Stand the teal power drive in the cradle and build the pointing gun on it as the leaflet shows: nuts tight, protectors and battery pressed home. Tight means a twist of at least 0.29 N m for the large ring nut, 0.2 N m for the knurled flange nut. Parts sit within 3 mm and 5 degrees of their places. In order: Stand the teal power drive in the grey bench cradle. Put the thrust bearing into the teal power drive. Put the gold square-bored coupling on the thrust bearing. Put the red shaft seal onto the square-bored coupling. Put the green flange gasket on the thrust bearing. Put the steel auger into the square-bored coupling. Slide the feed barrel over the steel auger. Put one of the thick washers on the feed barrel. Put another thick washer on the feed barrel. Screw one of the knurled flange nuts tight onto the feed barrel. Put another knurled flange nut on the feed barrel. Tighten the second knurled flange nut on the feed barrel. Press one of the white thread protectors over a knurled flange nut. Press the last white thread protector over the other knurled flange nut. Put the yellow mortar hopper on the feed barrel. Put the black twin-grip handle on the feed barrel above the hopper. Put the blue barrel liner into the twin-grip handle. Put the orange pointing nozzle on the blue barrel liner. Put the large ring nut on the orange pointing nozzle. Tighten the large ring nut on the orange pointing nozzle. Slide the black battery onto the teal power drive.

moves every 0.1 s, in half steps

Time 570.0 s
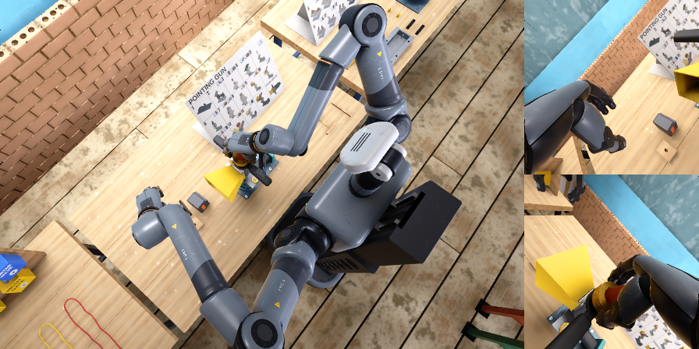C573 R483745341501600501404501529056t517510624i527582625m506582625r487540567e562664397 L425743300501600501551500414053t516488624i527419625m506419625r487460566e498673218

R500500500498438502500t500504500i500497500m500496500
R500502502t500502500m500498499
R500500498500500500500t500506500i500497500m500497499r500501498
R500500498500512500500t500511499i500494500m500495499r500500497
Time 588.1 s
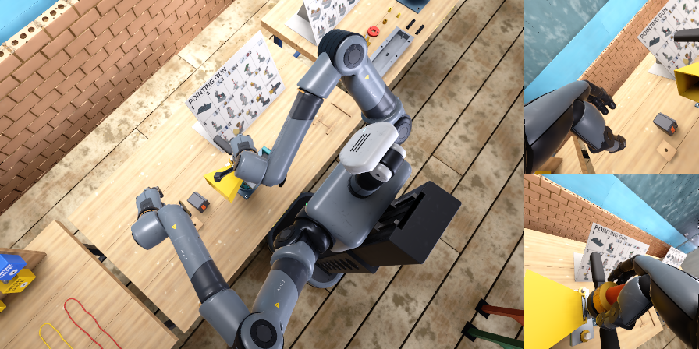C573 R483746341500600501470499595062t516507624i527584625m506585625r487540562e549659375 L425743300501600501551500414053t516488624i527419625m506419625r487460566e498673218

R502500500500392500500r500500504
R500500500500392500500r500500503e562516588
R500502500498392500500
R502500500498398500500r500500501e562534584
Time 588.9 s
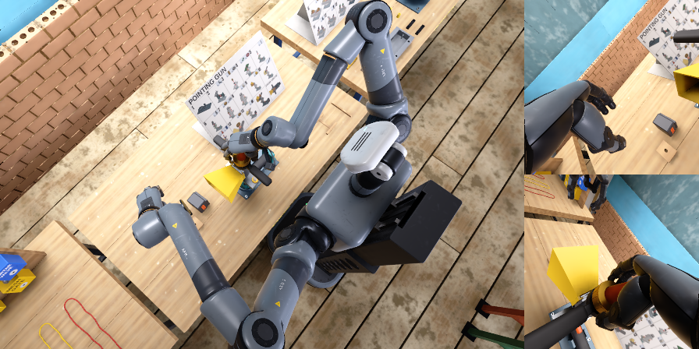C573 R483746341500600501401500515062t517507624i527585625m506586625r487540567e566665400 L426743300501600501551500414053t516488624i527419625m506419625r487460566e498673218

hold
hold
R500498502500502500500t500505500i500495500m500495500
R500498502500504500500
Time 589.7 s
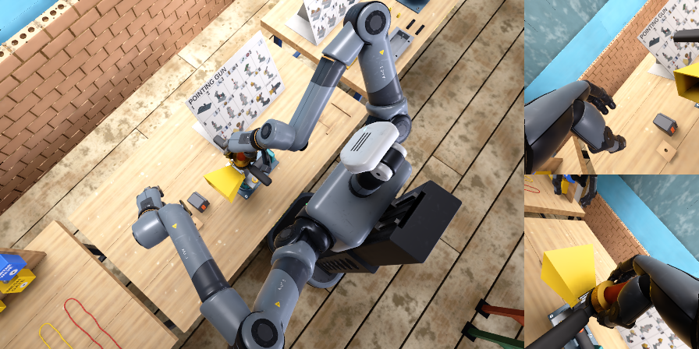C573 R483746342500600500406500533053t516512624i527581625m506581625r487540566e563663397 L426743300501600501551500414053t516488624i527419625m506419625r487460566e498673218

R498498498502606500500t501513499i500494500m500495499e438470412
R498500498502610500500r500500497
R498500498502608500500t502513498i499492499m500494499r500500497e440490412
R498500502500608500500t503511499i499493499m500495499r500500497
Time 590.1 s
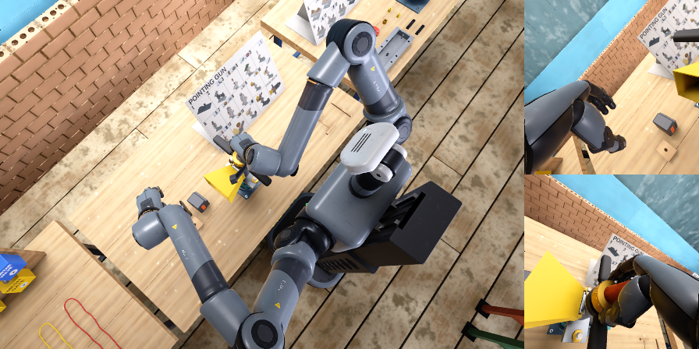C573 R483746341500600500458500591049t515514624i527580625m506579624r487540562e551659379 L426743300501600501551500414053t516488624i527419625m506419625r487460566e498673218

R498500502500608500500t504509499i500495499m500496499r500500497
R498498500502600498500t503506500i500497500m500498500e456518440
R498498498502562498500t500502500i500499500m500499500r500500501
Rt499500500i500501500m500501500
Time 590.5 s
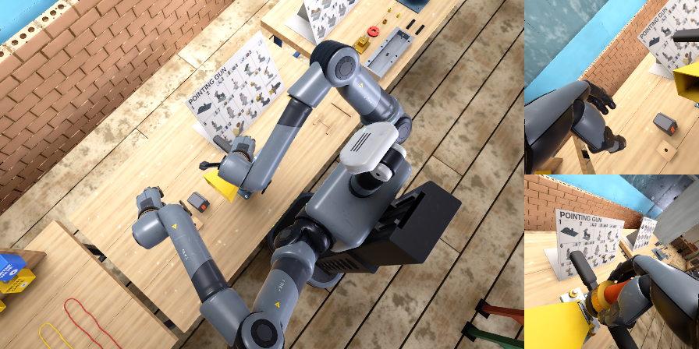C573 R483746341500600501524499597051t515513624i527580625m506579624r487540560e542661367 L425743300501600501551500414053t516488624i527419625m506419625r487460566e498673218

R500498502500500500500t499499500i500501500m500501500
R500500502500488500500t500498500i500502500m500501500
R500500500500452500500t500498500i500503500m500502500
R498500500500412500500t500496500i500505500m500505500r500500501
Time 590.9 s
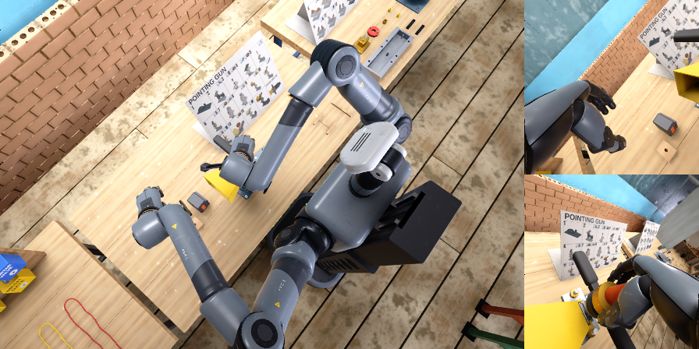C573 R483746341500600501509499600055t515510624i527582625m506581625r487540561e543661369 L425743300501600501551500414053t516488624i527419625m506419625r487460566e498673218

R502500500498394500500t501497500m500505500r500500503e550482562
R504500500498392500500t502498500r500500504
R502500500500392502500
R500500500500392502500t501503500i500498500m500497500r500500503e562516588
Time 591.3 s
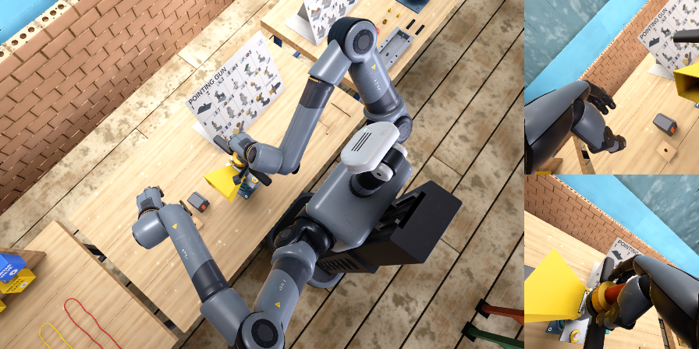C573 R483746341500600501434499575062t516508624i527586625m506586624r487540565e554659385 L426743300501600501551500414053t516488624i527419625m506419625r487460566e498673218

R500500500498392500500t501505500i500496500m500495500
R502500500498400500500i500496500m500495500e560534582
R502500502500440502500t500504500i500495500m500496500
Rt500502500i500499500m500499500r500500499
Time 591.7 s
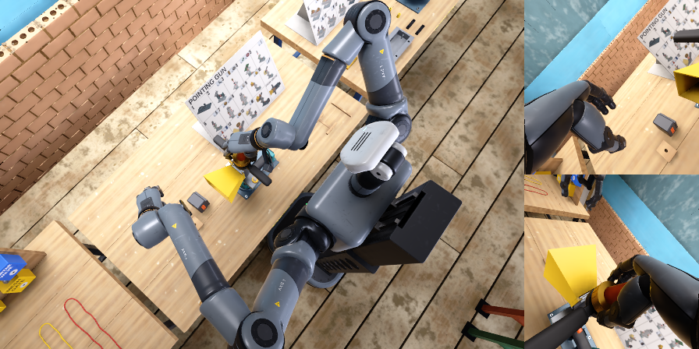C573 R483746341500600501402499518053t517512624i527582625m506580625r487540567e565664400 L426743300501600501551500414053t516488624i527419625m506419625r487460566e498673218

R500502498498500500500t500506500i500499500m500498500r500501498
R498500498498512498500t501511499i500496500m500496499r500500497
R500500500498548498500t501512499i500495500m500495499r500500497
R500500502500588500500t502514498i499493499m500493498r500500497e450468430
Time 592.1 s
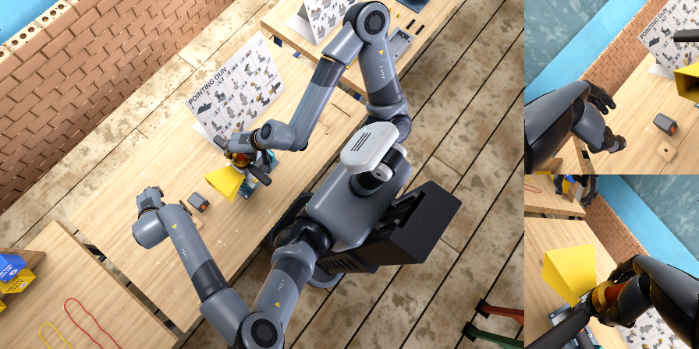C573 R483747341501600500405500533050t516514624i527581625m506580624r487540564e563663398 L426743300501600501551500414053t516488624i527419625m506419625r487460566e498673218

R496500500502606500500i499493499m500493499r500500497
R496498498502610500500t502511499m500494499r500500497e438478406
R498498498502610500500t502510500i500496500m500496500r500500497
R498498500502610500500t502507500i500497500m500497500r500500497
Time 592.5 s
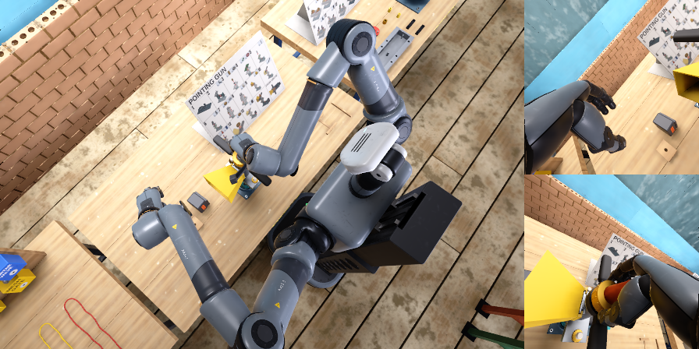C573 R483747341500600500458500591049t516513624i527580625m506578624r487540560e550659379 L426743300501600501551500414053t516488624i527419625m506419625r487460566e498673218

R498500502502610500500t503506500i500498500m500498500r500501498e448512428
R498500500502602500500t502504500i500498500m500498500
R498500500502560500500t500502500i500499500m500499500r500500501
Rt499500500i500501500m500501500
